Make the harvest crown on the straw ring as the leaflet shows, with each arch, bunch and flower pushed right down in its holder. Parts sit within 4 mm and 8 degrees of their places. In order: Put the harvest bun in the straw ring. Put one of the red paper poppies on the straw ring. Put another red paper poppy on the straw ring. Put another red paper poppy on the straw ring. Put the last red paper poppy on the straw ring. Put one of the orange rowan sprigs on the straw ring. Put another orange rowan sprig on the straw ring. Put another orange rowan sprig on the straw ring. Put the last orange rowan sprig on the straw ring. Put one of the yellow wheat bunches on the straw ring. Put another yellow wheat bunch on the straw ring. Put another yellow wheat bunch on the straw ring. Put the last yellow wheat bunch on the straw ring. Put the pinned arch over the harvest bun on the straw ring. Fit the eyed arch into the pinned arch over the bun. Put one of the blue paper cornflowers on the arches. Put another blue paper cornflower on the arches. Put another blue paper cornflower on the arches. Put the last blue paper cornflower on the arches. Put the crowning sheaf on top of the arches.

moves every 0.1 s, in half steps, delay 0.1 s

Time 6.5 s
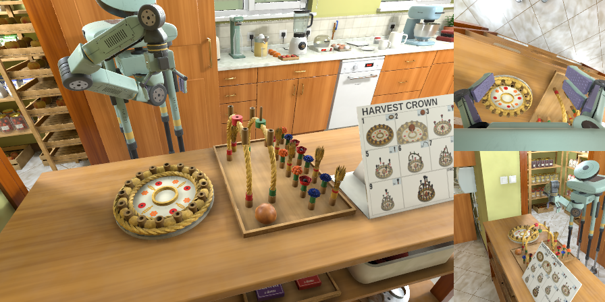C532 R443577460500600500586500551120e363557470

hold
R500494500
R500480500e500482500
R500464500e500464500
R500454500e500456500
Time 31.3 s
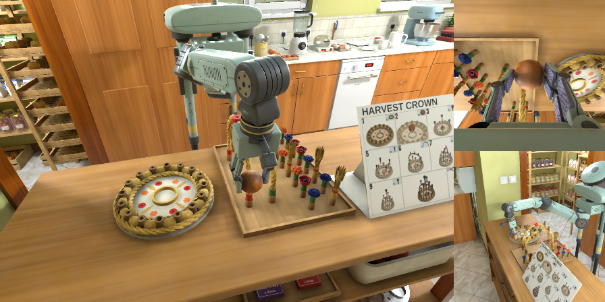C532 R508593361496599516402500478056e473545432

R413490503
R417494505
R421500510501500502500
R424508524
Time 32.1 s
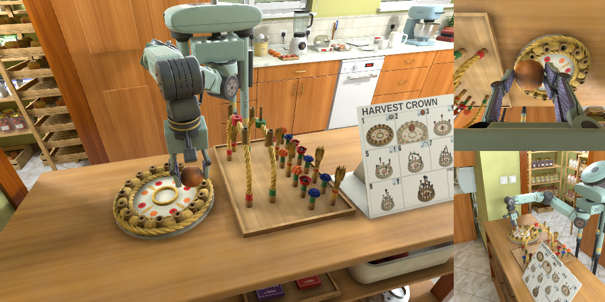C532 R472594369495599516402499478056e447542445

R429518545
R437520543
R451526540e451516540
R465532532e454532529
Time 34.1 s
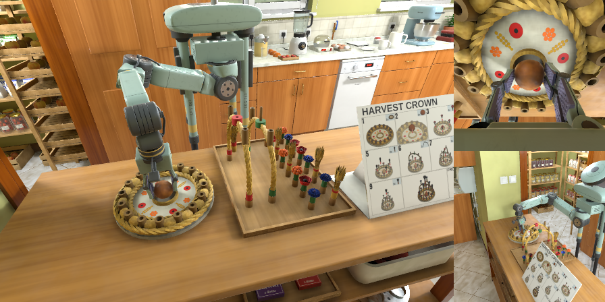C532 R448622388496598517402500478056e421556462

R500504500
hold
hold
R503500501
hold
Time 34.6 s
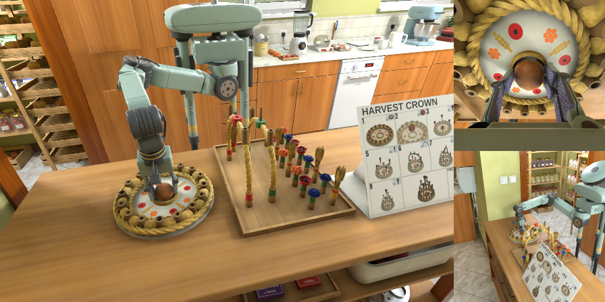C532 R448623388496599517402500478056e420556462

R503500501
hold
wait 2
R500500500500500500516
hold
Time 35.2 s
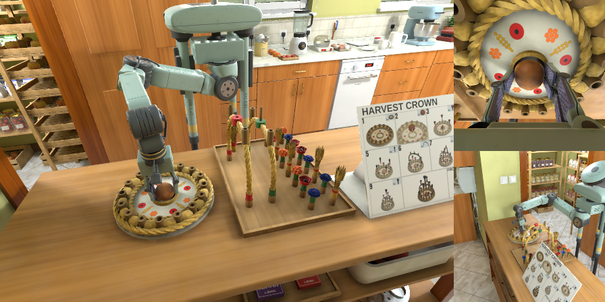C532 R448623388496598517402500478056e420556462

hold
hold
hold
hold
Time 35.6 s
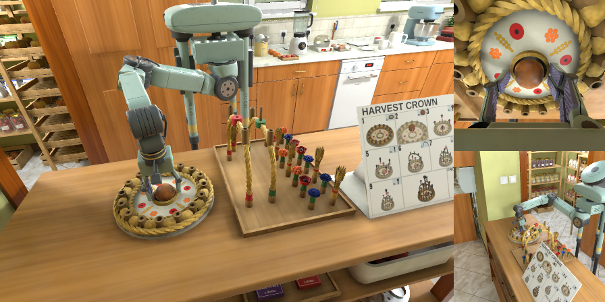C532 R448623388496598517402500478072e420556462

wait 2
R501472497497500499500
R502442495496500500496
R504432495493500499500
R508434498492500497490
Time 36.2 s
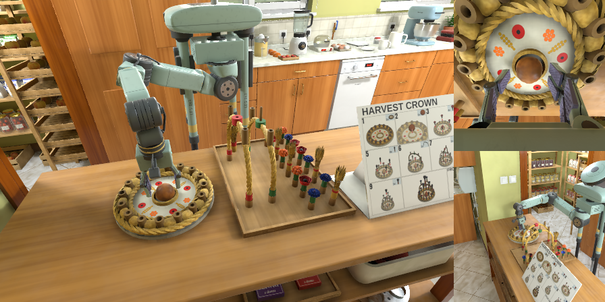C532 R449617387496599515402500478071e421553463

R512430498490500498500e499480516
R518424500487500498489e494494514
R519424501486500496500
R515428503486500496500
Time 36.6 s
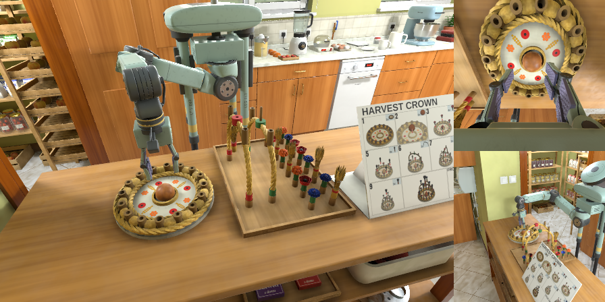C532 R451601387498600507402500478058e421549467

R509456504490500498500
hold
hold
hold
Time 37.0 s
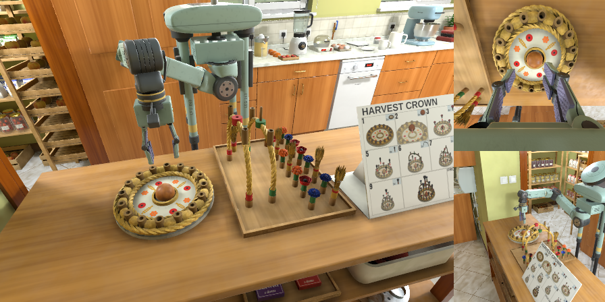C532 R454591387499600499402499478054e421545470

R521496489
R542490476
R556486466
R564484462500500500503
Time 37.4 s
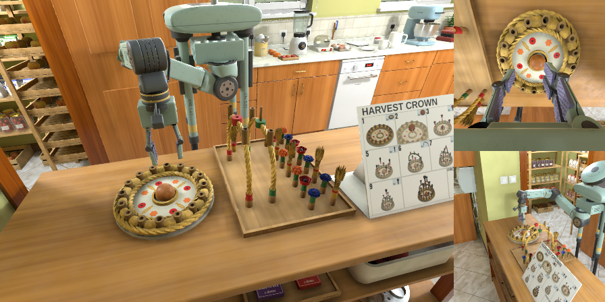C532 R458590385500600500402500478054e423545467

R574484456
R579488453500500500497
R587490450
R586492452500500500494
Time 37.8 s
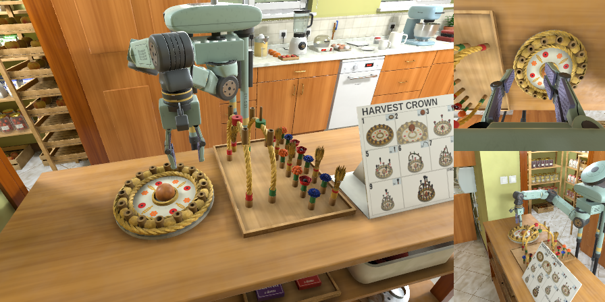C532 R474587375500600500403500478057e434544454

R590492461
R592492469
R594492477
R594492484
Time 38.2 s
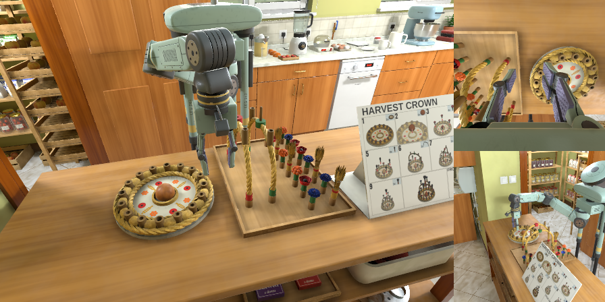C532 R494585367500600501402500478051e450544442

R593494496
R596498506497498499503
R599500516
R596502524500500500497
